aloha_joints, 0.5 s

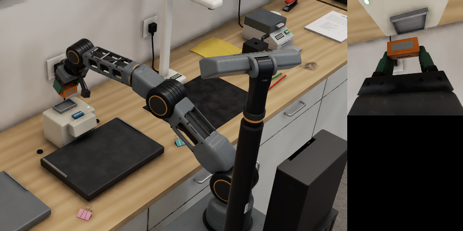R joints -8 48 43 -4 61 10, 737 80 202, 48 0 -88, 2 100 1, 59. Torso joints 434. Camera -565 1057 1245, 52 -62 -58, -74 -67 6
[-0.137, 0.833, 0.743, -0.078, 1.073, 0.179, 0.63, 0.434]

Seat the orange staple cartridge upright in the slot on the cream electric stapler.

[-0.158, 0.844, 0.730, -0.086, 1.076, 0.204, 0.53, 0.434]
